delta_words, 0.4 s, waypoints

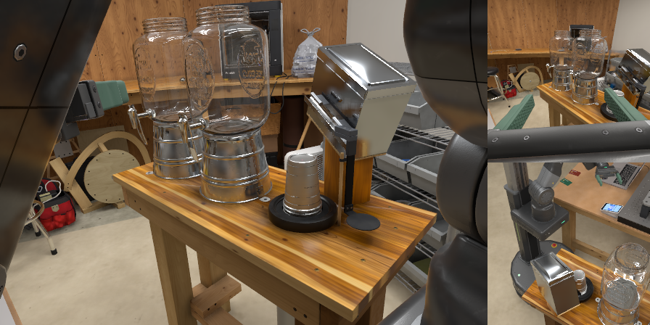R -177 40 292, -1 7 100, 99 -11 2, 110. Camera 410, -2 35 94, 100 6 0

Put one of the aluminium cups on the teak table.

R right 9 down 4 away 10 tipnear 3 cw 2 tipleft 2 close 20
